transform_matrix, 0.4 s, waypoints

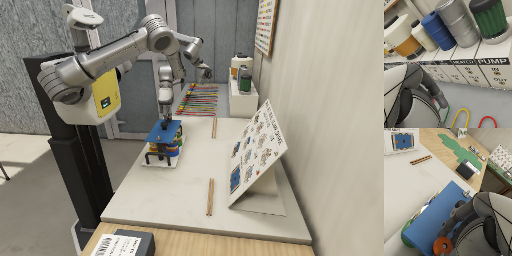R 384 95 144, -1 -1 -100, 9 -100 1, 18, tips 16 33 134, 28 68 136, 5 66 134, -11 44 66. L 548 485 218, 0 0 -100, -67 -74 0, 19, tips 16 -26 123, 17 -76 123, 7 -47 80, -11 -43 71. Base. Camera 650 -870 583, -13 88 -46, 99 13 -2
right matrix: 0.996 0.092 -0.014 0.384 0.092 -0.996 -0.013 0.095 -0.015 0.011 -1.000 0.144; gripper: 0.018; thumb: 0.016 0.033 0.134; index: 0.028 0.068 0.136; middle: 0.005 0.066 0.134; ring: -0.011 0.044 0.066
left matrix: 0.744 -0.668 -0.004 0.548 -0.668 -0.744 -0.002 0.485 -0.002 0.005 -1.000 0.218; gripper: 0.019; thumb: 0.016 -0.026 0.123; index: 0.017 -0.076 0.123; middle: 0.007 -0.047 0.080; ring: -0.011 -0.043 0.071
base: 0.000 0.000 0.000

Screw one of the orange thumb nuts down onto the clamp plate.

right matrix: 0.679 -0.734 -0.017 0.387 -0.734 -0.679 0.007 0.096 -0.017 0.008 -1.000 0.143; gripper: 0.003; thumb: 0.020 0.068 0.119; index: 0.022 0.047 0.128; middle: 0.006 0.051 0.128; ring: -0.011 0.045 0.061
left matrix: 0.744 -0.668 -0.005 0.548 -0.668 -0.744 -0.003 0.485 -0.002 0.005 -1.000 0.218; gripper: 0.020
